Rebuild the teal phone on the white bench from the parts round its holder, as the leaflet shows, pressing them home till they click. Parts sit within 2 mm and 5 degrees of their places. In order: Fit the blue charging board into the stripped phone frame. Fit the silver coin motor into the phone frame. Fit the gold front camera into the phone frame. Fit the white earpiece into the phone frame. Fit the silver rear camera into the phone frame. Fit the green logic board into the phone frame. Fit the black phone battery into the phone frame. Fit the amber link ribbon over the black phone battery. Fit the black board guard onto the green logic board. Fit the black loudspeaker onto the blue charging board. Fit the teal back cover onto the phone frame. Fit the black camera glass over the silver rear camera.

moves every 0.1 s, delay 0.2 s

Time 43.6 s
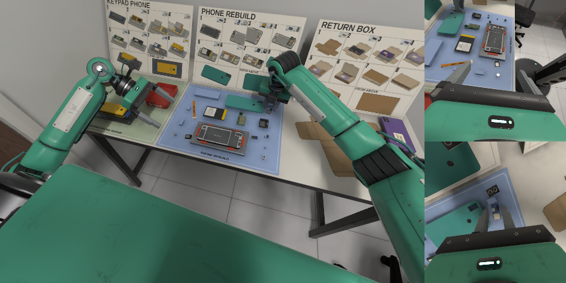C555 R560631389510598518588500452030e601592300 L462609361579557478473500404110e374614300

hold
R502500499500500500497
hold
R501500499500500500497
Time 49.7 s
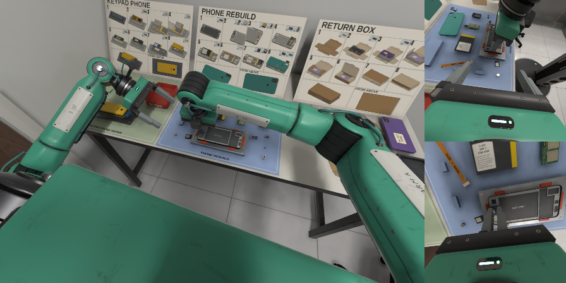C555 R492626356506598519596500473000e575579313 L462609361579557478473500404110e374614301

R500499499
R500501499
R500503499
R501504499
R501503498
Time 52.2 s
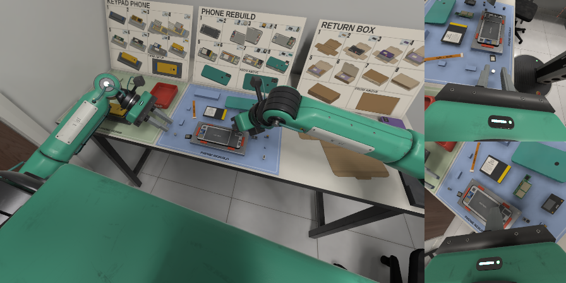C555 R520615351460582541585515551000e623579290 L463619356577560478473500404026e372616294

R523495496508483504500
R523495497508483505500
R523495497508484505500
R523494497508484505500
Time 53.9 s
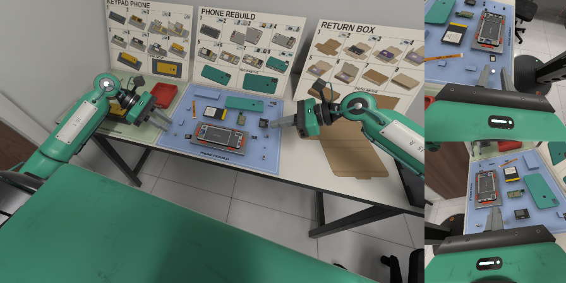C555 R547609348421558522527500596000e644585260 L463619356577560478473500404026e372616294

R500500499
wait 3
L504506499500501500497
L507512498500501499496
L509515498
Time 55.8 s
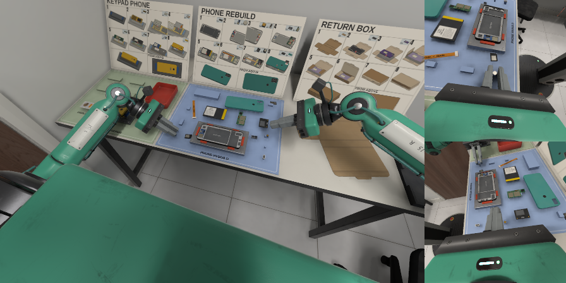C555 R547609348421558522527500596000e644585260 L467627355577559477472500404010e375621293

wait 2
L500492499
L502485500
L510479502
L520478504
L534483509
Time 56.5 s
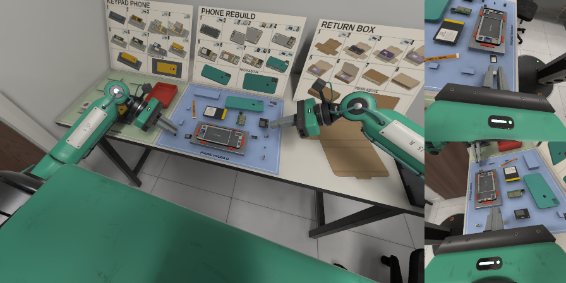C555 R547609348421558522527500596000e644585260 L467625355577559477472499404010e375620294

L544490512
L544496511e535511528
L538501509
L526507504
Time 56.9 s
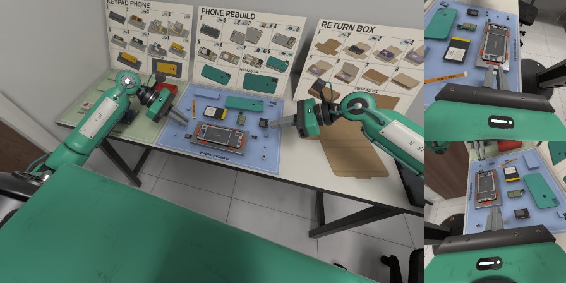C555 R547609348421558522527500596000e644585260 L481618359577559477472499404010e383621306

L514510500
L505507498
hold
hold
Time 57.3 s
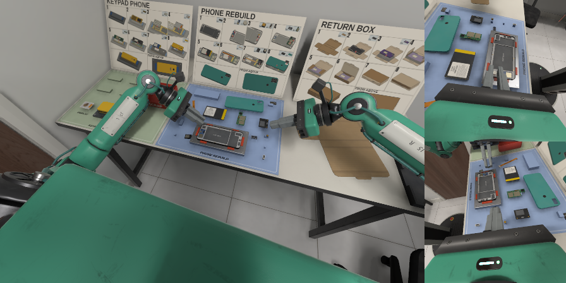C555 R547609348421558522527500596000e644585260 L492620361577559477471499404010e392624311

L500499499
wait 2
L501502498
L503505498
L504507498
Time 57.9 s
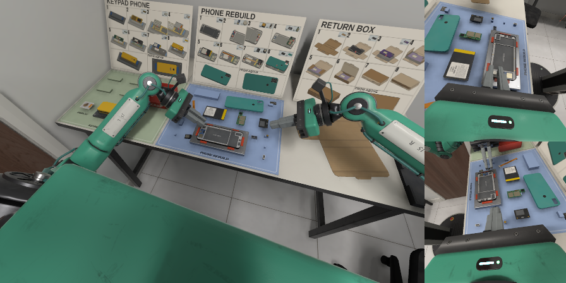C555 R547609348421558522527500596000e644585260 L493621361577559477472499404010e393625310

L503506498501500500500
hold
L501500499500500500503
hold
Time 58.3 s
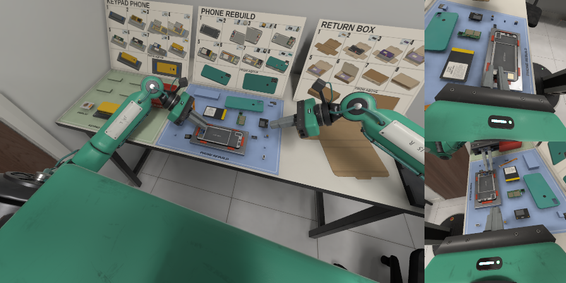C555 R547609348421558522527500596000e644585260 L494624361577559477472500404010e393626309

L500500499
hold
hold
hold
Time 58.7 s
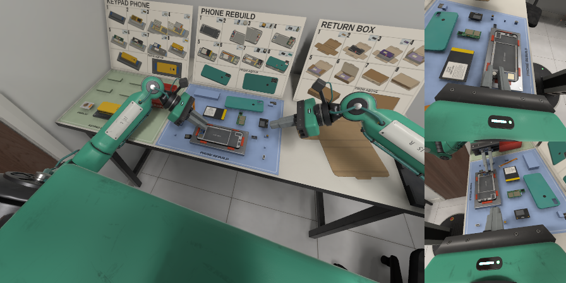C555 R547609348421558522527500596000e644585260 L494624360577559477472500404013e393626309

hold
hold
L500497499
L500495500
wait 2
L500499499500500500488
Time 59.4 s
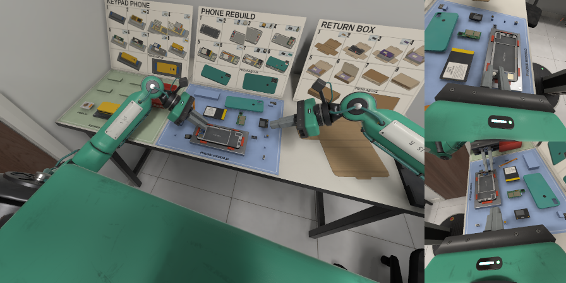C555 R547609348421558522527500596000e644585260 L494623361577559477472500404013e393626310

hold
hold
hold
hold
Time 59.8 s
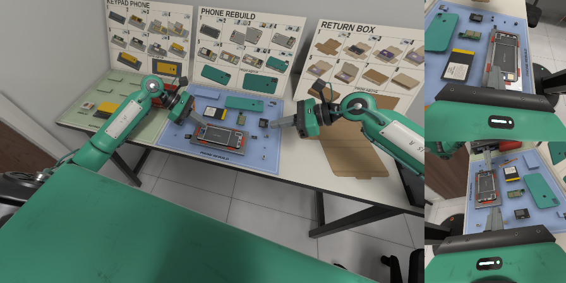C555 R547609348421558522527500596000e644585260 L494623361577559477472500404000e393625310

L499501499
L499503499
L500504499
L501503499
L500501499
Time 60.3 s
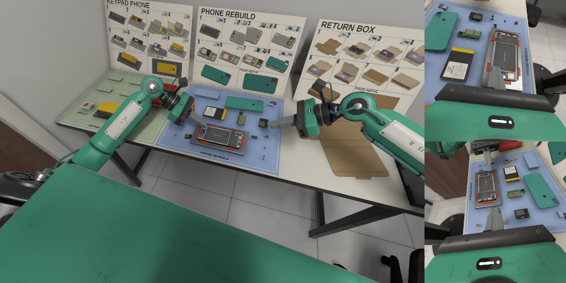C555 R547609348421558522527500596000e644585260 L494624361577559477472500404000e393626310

hold
hold
hold
R504506502500503499523 L496493501
R509514505500506499500 L489484504
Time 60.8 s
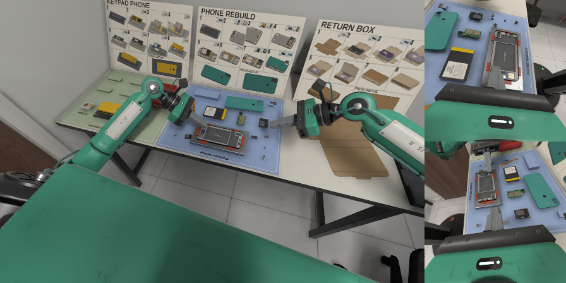C555 R547609348421558522527500596000e644585260 L494624361577559477472500404000e393626309

R512523507500508499500 L479476514
R512528508500509499500 L471474524500500499500e494486512
R505526507500507499500 L466475530500500498500e495486514
R498519504 L466478530499500498500e495485514
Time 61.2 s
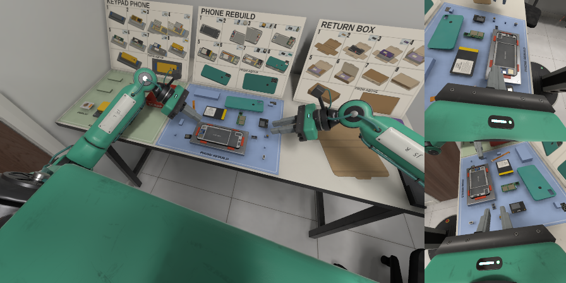C555 R551617351425559529536500593023e645586258 L488617365577559477472500404000e391623312

R496510501 L473482525e497487512
L482488516500500499500
L492494507
hold
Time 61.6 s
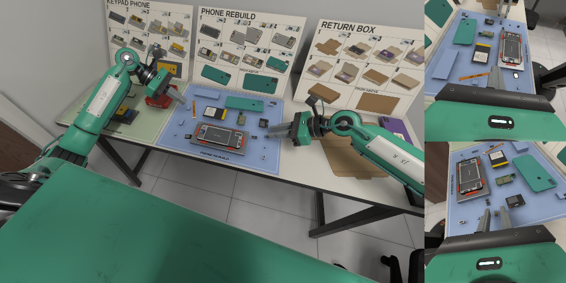C555 R551624352426559532540499592023e644590257 L475609377579557477472500404000e389617316

hold
hold
L500499499
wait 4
R498502500500501501497
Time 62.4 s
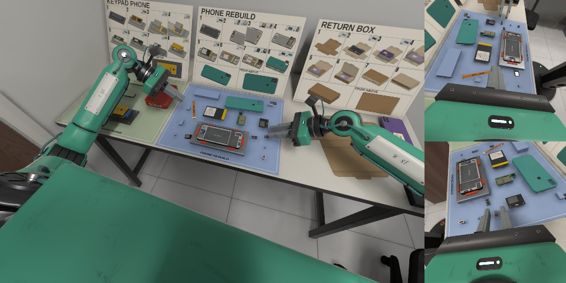C555 R551624352426559532540499592023e644590258 L474609378579557477472500404000e388616317

R496506501500501501509
R496508501499501501500
R496508500
hold
R499501499
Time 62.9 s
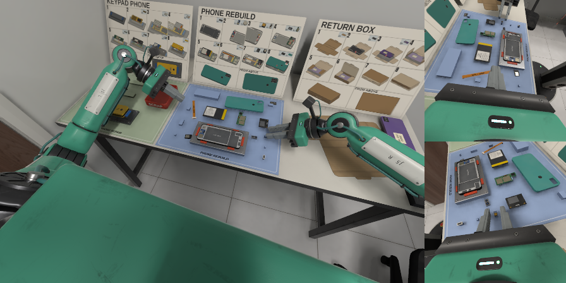C555 R550626353426559533541500591023e643591258 L474609378579557477472500404000e388615317

R500499499500501500497
R500499499500500500496
hold
R500499499501500500497
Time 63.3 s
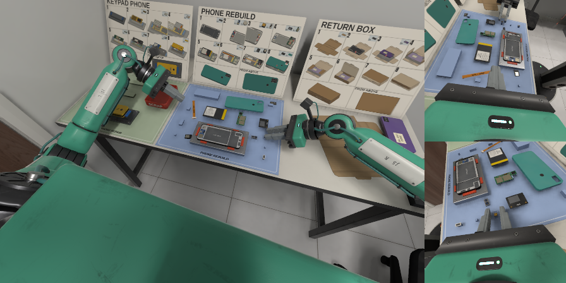C555 R549628353426559533542501591019e642592258 L474609378579557477472500404000e388616317

hold
R500499499500500500497
hold
R500499499500500500497
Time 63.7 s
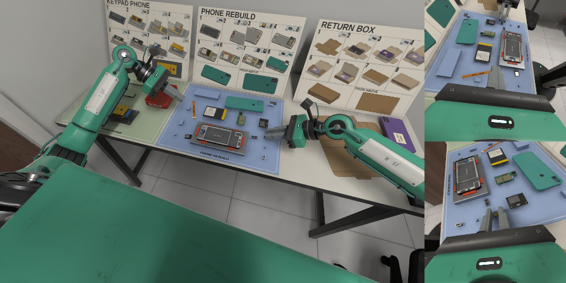C555 R549628353426558533541500591015e642592258 L474609378579557477472500404000e388616317

hold
R501499499500500500497
hold
R500499499
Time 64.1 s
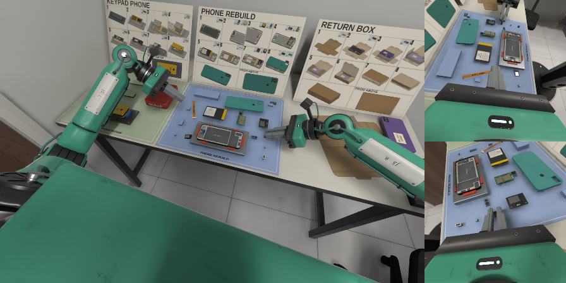C555 R549628353426559533541501591008e642592258 L474609378579557477472500404000e388616317

hold
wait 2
R500492499
R499485498
R491480496500499500500
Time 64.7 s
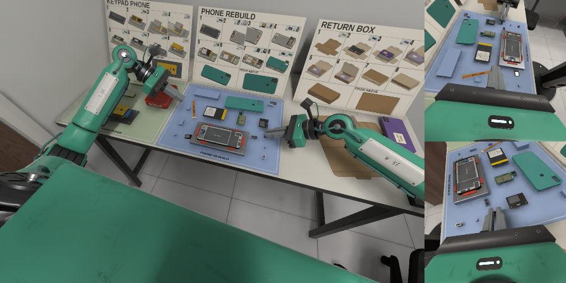C555 R549628353426559533541501591006e642592258 L474609378579557477472500404000e388616317

R481478492500496500500
R467483488500494500500e493494518
R457492485500492500500e489499521
R456498485500492501500e485504522
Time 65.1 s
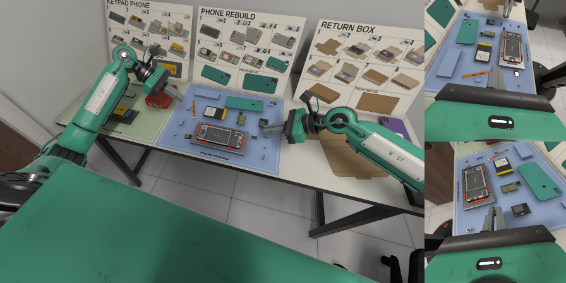C555 R544619351425559530538501593006e642589261 L474609378579557477472500404000e388616318

R463502488500493501500
R475507493
R487510497
R495507499
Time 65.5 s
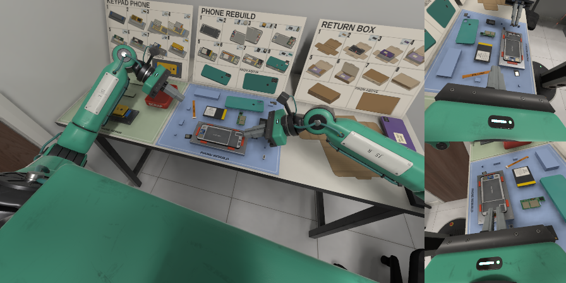C555 R526619346422558522528501596006e637589269 L474608378579557477472500404000e388615317

hold
hold
R501499499
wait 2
R499502499
R498505500
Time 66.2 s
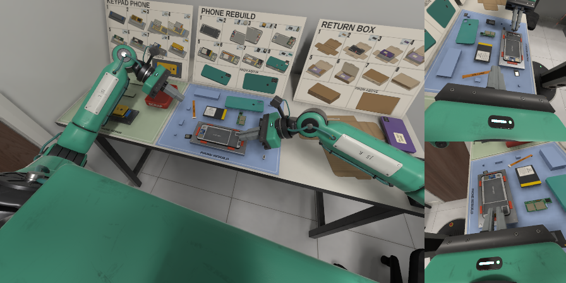C555 R524622346422558522528501596006e635591271 L474608378579557477472500404000e388615318

R497507500
R497506500
hold
R500501499501499499504
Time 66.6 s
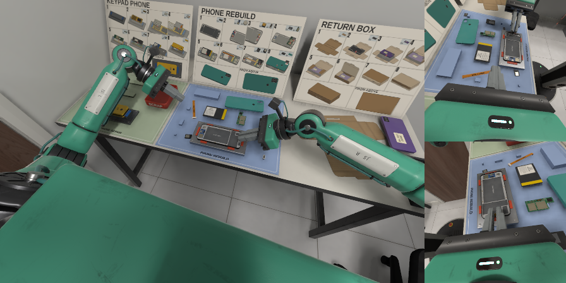C555 R524623346422558522528501596006e634592271 L474608378579557477472500404000e388615318

hold
R500499499500500500500
hold
hold
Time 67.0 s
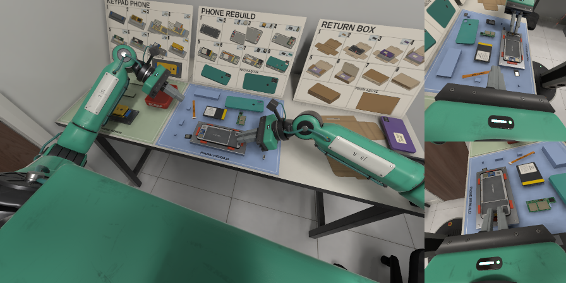C555 R523625346422558522527500596010e634593271 L474608378579557477472500404000e388615318

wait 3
R501496499
R501493499
hold
hold
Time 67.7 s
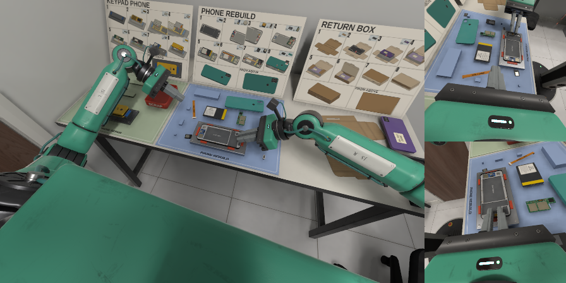C555 R523624347422558522527501596010e634593271 L474608378579557477472500404000e388615317

R501499499500500500490
hold
hold
hold
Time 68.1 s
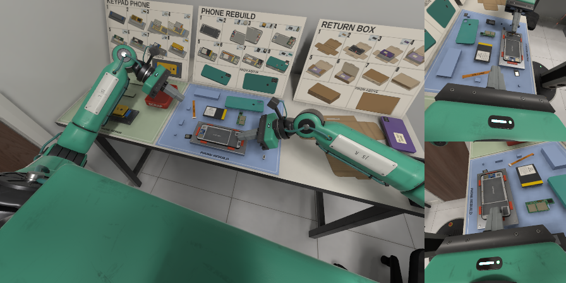C555 R523623347422558522527501596000e634592272 L474608378579557477472500404000e388615317

hold
R500501498
R500503498
R500504499
R500503499
R500501499
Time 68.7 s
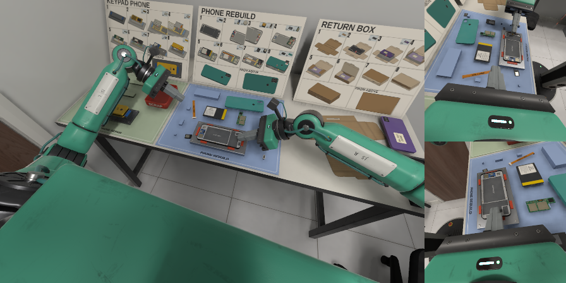C555 R523624346422558522527501596000e634592271 L474608378579557477472500404000e388615318

hold
hold
R501493498
R504486496
R514484489
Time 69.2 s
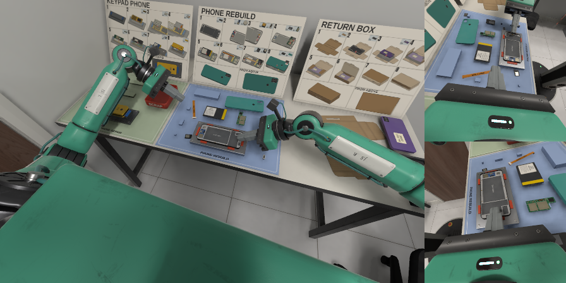C555 R523625346422558522527501596000e634593271 L474609379579557477472500404000e388615318

R526487480500500499530
R536492473
R539497471
R536502472
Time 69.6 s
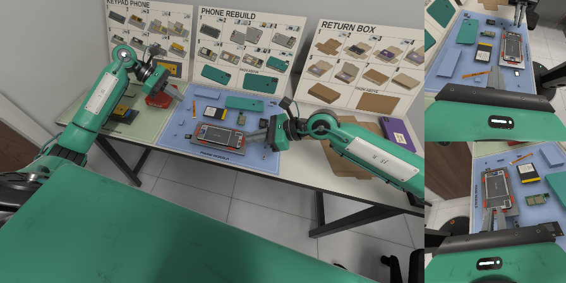C555 R531619341422559522528500596019e639590266 L474608378579557477472500404000e388615317

R529506476499499499500
R515510486
R501513496
R497510500500500500500
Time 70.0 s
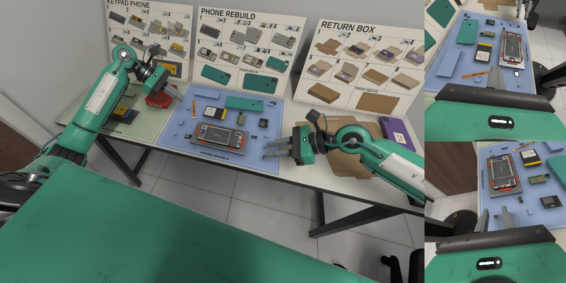C555 R545620330423560521527501596030e648587250 L474608379579557477472500404000e388616318

hold
hold
hold
hold
R497503499500500500497e499499503
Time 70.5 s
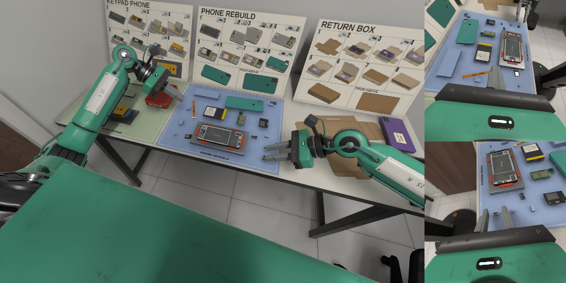C555 R544624330423560521527501596030e648589249 L474608379579557477472500404000e388615318

R495506500500500500509
R495508500500500500497
R496507500
R498504499501500500497
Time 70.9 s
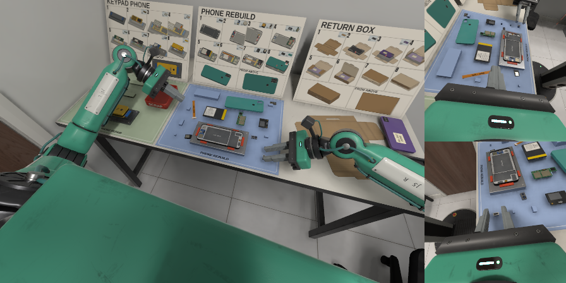C555 R543625330423560521527501596028e647589250 L474609379579557477472500404000e388616318

R499501499
hold
hold
R500499499500501500497
R500499499500501500496
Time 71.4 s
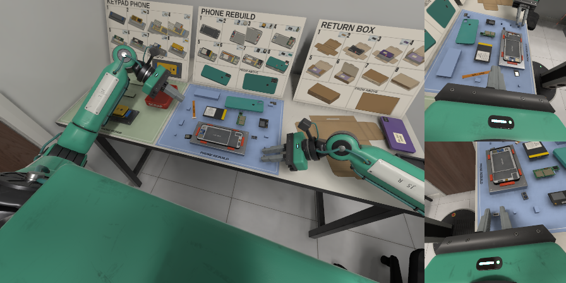C555 R542628330423560521527500596021e647590250 L474609379579557477472500404000e388616318

R500499499500500500500
R500499499500499500497
hold
R500499499500500500497
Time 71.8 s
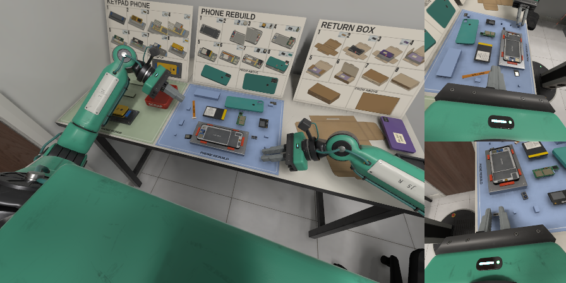C555 R542628330423560522528501596017e647590250 L474609379579557477472500404000e388616318

hold
hold
R500500499500500500496
R500500499500500500509
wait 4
R500490499
R498482500
R486477508
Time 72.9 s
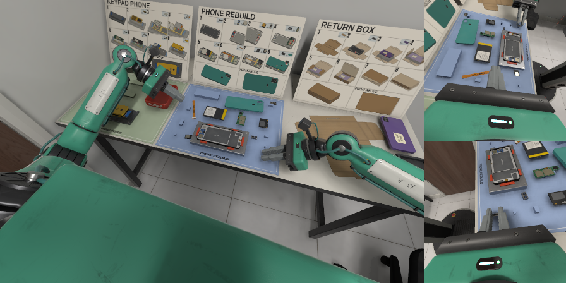C555 R542628331423560521527501596014e647590250 L474609379579557477472500404000e388616318

R473479517
R463486524
R461495524
R471504517
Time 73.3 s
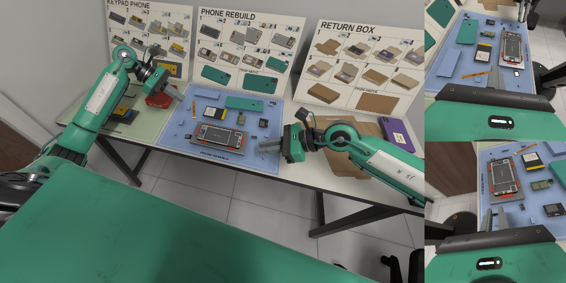C555 R536620334423560521527501596014e644588258 L474609379579557477472500404000e388616318

R483511507e488505515
R493509501
hold
hold
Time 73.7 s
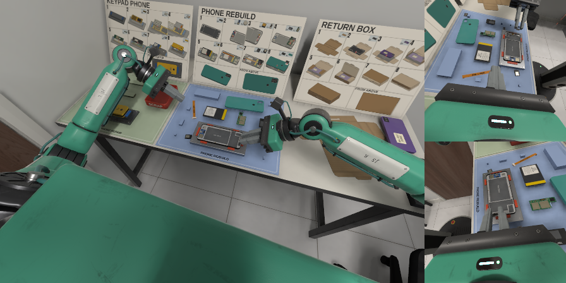C555 R524621342423560521527501596014e637590270 L474609378579557477472500404000e388615317

hold
R499502499
R498505499
R497507500
R497506500
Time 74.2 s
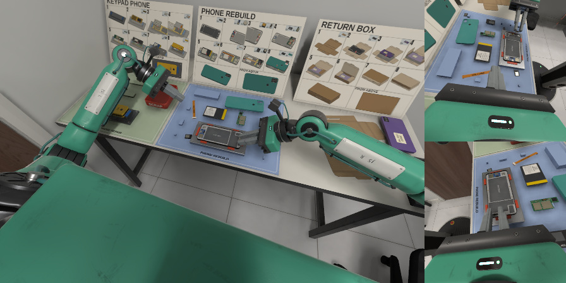C555 R523622342423560521527501596014e636591270 L474609378579557477472500404000e388615318

R498503499
R500500499500500500515
R500499499500500500503
hold
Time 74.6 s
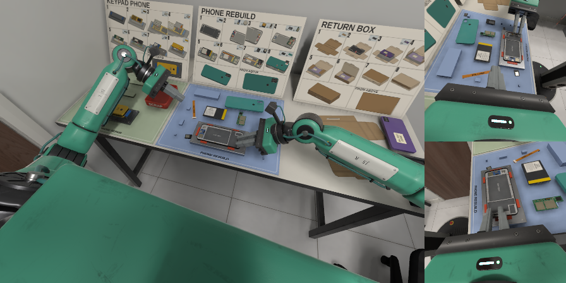C555 R522625342423560521527501596014e635592271 L474609378579557477472500404000e388615317

R501501501500501500497
hold
R501499498500500500497
hold
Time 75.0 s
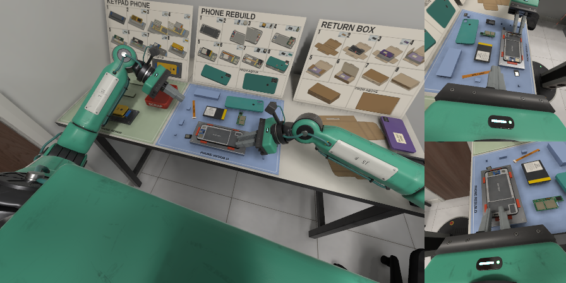C555 R522625343423560521528501596019e635592271 L474609379579557477472500404000e388615317

hold
R500499499
hold
hold
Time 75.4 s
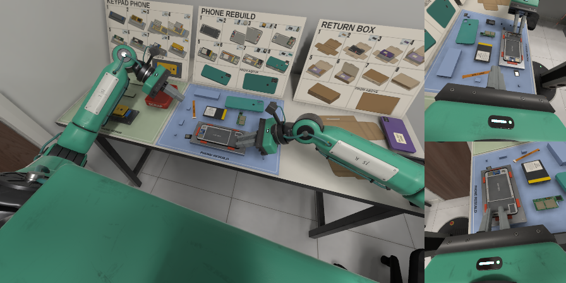C555 R522625342423560521528501596016e635592271 L474609378579557477472500404000e388615318

R500497499501500500504
R500495499
R500495499500500500497
hold
hold
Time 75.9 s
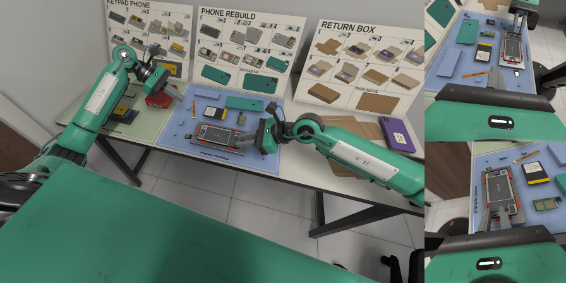C555 R522624342423560522528501596020e635592271 L474609378579557477472500404000e388615317

R500500499500500500483
hold
hold
R501499498
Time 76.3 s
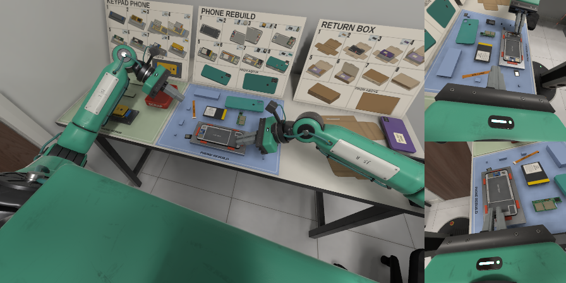C555 R522623342423560522528501596006e635592271 L474609378579557477472500404000e388615317

hold
R500501499
R500503499
R500504499
R501503499
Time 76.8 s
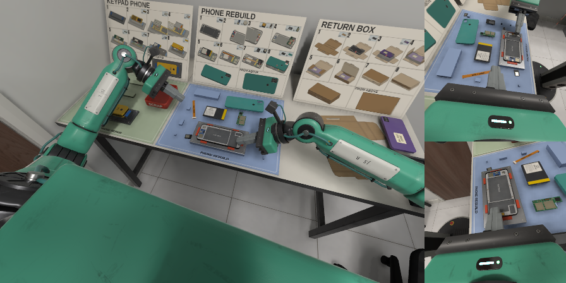C555 R522624342423560521528501596000e635592271 L474609378579557477472500404000e388615317

hold
hold
hold
R501492499
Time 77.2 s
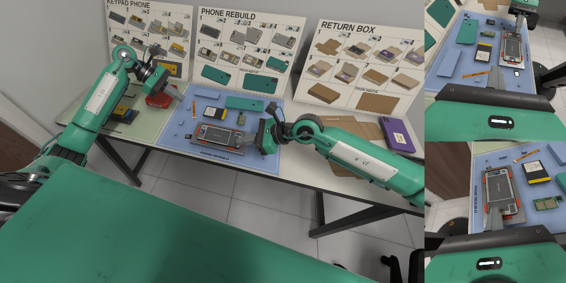C555 R522625342423560522528501596000e635592271 L474609379579557477472500404000e388615318

R506484501
R521483509501497500500
R537491515500495501528
R543499519500494501500
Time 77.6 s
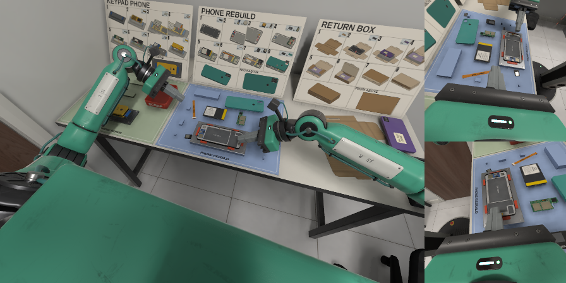C555 R524621343423560521527501596000e636591271 L474609378579557477472500404000e388615317

R538505518500494501500
R520511512
R503515505
R497511501
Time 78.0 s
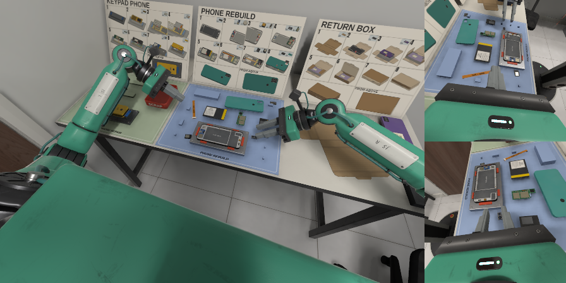C555 R540622351420559515519501598028e638591268 L474609378579557477472500404000e388615317

hold
hold
hold
R498502499501500500497
R496506499501500500496
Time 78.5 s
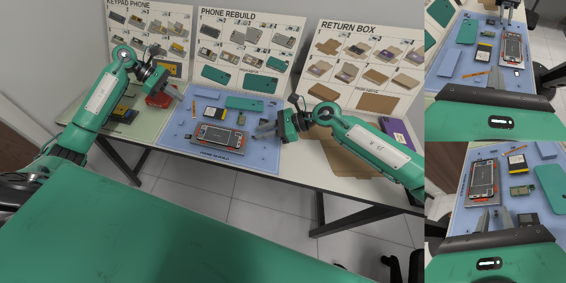C555 R539625352420559515519501598028e636593268 L474609378579557477472500404000e388615317

R495508499
R496507500500500500497
R498504500
R499501499500500500497
